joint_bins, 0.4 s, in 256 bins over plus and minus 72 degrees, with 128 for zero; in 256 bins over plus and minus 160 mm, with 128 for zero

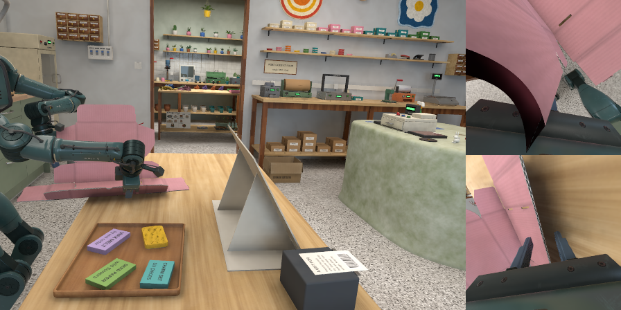R joints 53 35 -34 43 89 -96 -7, 551 -305 840, -6 67 -74, 1 -74 -67, 44. L joints 71 11 -98 122 53 -90 60, 297 -36 854, 25 -10 -96, -77 -62 -14, 0. Torso joints 385. Base. Camera 523 -1438 1244, 31 92 -24, 95 -31 5

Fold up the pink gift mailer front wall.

125 129 129 132 129 128 129 65 128 128 128 128 128 128 128 1 128 128 128 128
